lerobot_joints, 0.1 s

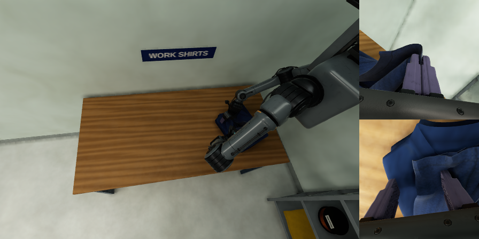R joints 32 -3 -95 57 -44 -42 -48, 257 86 78, 0 7 -100, -1 -100 -7, 67. L joints -13 58 -63 98 -20 51 -165, 87 120 285, 3 -100 -1, -94 -3 35, 5. Torso joints 741. Base. Camera -28 792 1271, 35 -28 -89, -50 -86 8
{"right_j1.pos": 31.8, "right_j2.pos": -2.8, "right_j3.pos": -94.5, "right_j4.pos": 56.5, "right_j5.pos": -44.5, "right_j6.pos": -42.1, "right_j7.pos": -48.3, "right_grip.pos": 72, "left_j1.pos": -13.4, "left_j2.pos": 57.8, "left_j3.pos": -62.6, "left_j4.pos": 97.7, "left_j5.pos": -20.4, "left_j6.pos": 50.6, "left_j7.pos": -165.5, "left_grip.pos": 5, "t1.pos": 741.2, "forward.pos": 0.0, "left.pos": 0.0, "turn_left.pos": 0.0}

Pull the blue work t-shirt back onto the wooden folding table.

{"right_j1.pos": 31.7, "right_j2.pos": -2.0, "right_j3.pos": -95.2, "right_j4.pos": 57.6, "right_j5.pos": -41.3, "right_j6.pos": -39.7, "right_j7.pos": -49.7, "right_grip.pos": 71, "left_j1.pos": -13.5, "left_j2.pos": 58.0, "left_j3.pos": -62.5, "left_j4.pos": 97.8, "left_j5.pos": -20.4, "left_j6.pos": 50.7, "left_j7.pos": -165.5, "left_grip.pos": 6, "t1.pos": 741.0, "forward.pos": 0.1, "left.pos": 0.1, "turn_left.pos": 0.0}
